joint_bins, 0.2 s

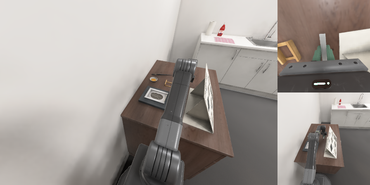R joints 0 71 30 0 78 8, 798 -66 31, 1 0 -100, -14 -99 0, 16. Torso joints 461. Base. Head 22 42. Camera -89 31 660, 69 28 -67, 38 -93 0

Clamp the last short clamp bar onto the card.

126 118 142 128 125 129 1 128 128 128 128 128 128
